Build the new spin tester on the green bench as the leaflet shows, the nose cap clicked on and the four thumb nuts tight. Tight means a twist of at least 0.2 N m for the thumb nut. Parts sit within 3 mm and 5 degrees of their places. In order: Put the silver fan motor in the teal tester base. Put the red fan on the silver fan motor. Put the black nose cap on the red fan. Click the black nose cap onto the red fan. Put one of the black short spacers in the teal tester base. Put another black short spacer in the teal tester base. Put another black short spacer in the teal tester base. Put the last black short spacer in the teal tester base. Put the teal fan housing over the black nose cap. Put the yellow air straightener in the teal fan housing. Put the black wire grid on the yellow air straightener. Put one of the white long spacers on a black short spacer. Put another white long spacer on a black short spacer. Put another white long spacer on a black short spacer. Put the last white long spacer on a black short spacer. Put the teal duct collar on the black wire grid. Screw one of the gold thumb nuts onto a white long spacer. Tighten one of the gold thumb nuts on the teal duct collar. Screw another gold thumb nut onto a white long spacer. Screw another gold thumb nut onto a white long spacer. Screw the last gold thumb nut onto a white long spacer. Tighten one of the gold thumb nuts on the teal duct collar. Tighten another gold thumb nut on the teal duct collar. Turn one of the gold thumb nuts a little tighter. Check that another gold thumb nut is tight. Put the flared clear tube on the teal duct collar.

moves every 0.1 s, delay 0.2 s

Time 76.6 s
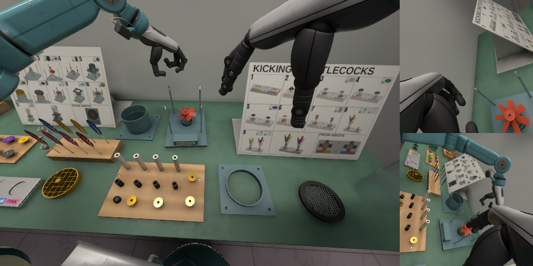C549 R522528292500600500426500568096t515488623i521606624m504606625e603518271 L475550359500600500415500448019t517477606i517429607m506456574e405522303 E512549

B501500563
B500500555
B500500544
B500500529
B500500513
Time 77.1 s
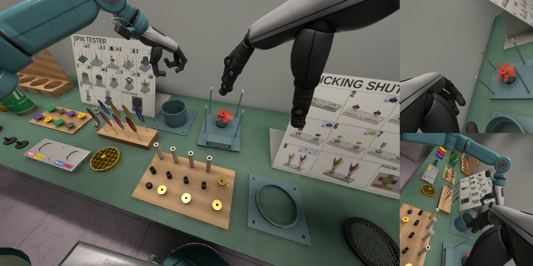C550 R522528292501600500427500568096t515488623i521606624m504606625e603518272 L475550359500600500415500448019t517477606i517429607m506456574e405522302 E512549

hold
hold
hold
hold
R495504500t500502501i500498501m500498500
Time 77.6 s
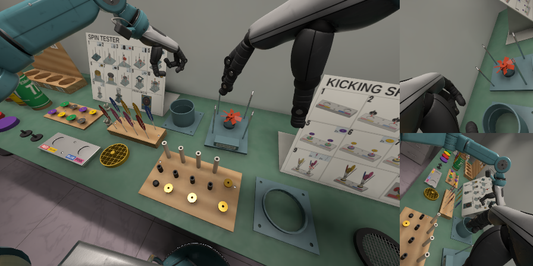C549 R522528292500600500426500568096t515488623i521606624m504606625e601518274 L475550359500600500415500448019t517477606i517429607m506456574e403522301 E512549

R490508499t500507501i500493501m500492500
R484513499t500511501i500489501m500488500
R479516498t500513500i500487500m500488500
R473521498500501500500t500512500i500489500m500488500
R469525497t500512500i500489500m500488500
